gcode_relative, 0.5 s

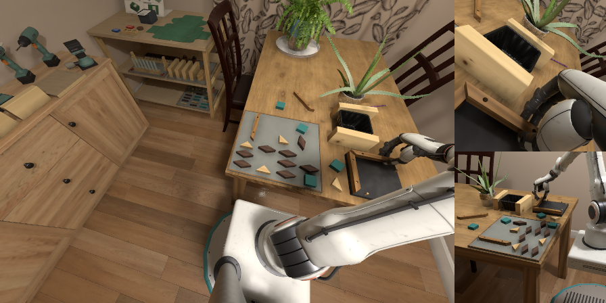R 529 -423 54, 2 0 -100, 100 0 2, 16, tips 22 48 176, 33 85 178, 9 85 178, -15 61 79, -31 60 72. Base. Camera 7 173 669, 50 14 -85, 27 -96 0

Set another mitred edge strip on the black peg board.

G91 G1 X-0.2 Y-0.3 Z-11.5 A0.0 B0.0 C0.0 S1.2
M100 (thumb) -0.3 -2.9 1.5
M100 (index) 0.4 1.1 0.4
M100 (middle) 0.4 0.9 1.0
